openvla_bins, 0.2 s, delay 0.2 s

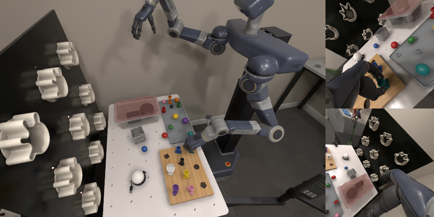R -91 -409 857, 3 71 70, -75 48 -45, 96, tips 15 -12 123, 21 106 124, 4 106 125, -13 107 122, -28 104 102. L 169 231 921, 1 71 70, 100 -2 1, 19, tips 14 -30 124, 23 -64 125, 6 -63 125, -11 -43 56, -22 -41 51. Base. Camera 881, -3 -71 -70

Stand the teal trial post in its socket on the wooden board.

128 128 128 128 128 128 255 128 128 128 128 128 128 128 128 128 128 128 128 128 128 128 128 129 129 128 128 128 11 128 128 128 128 128 128 128 128 128 128 128 128 128 128 128 128 128 128
